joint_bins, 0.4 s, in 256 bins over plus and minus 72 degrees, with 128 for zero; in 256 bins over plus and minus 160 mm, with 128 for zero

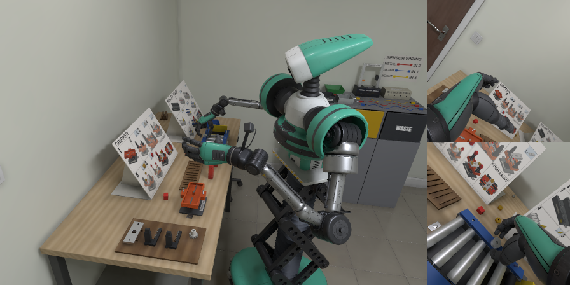R joints -47 39 53 116 63 -59 -8, 282 -544 923, -2 0 -100, 99 -17 -1, 33, tips 15 23 124, 24 71 125, 6 71 125, -10 40 63, -22 39 57. L joints 16 31 -3 129 69 -50 68, 460 78 1226, 9 -99 -10, -100 -9 -2, 96, tips 15 12 123, 21 -106 124, 4 -106 125, -13 -107 122, -28 -104 102. Torso joints 333. Base. Camera 683 946 1686, -26 -85 -47, -96 28 3

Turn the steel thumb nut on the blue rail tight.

138 152 121 93 180 97 34 75 128 132 128 128 124 128 129 125 128 128 128 129 128 127 130 128 128 128 128 128 128 128 255 128 128 128 128 128 128 128 128 128 128 128 128 128 128 128 128 128 128 128
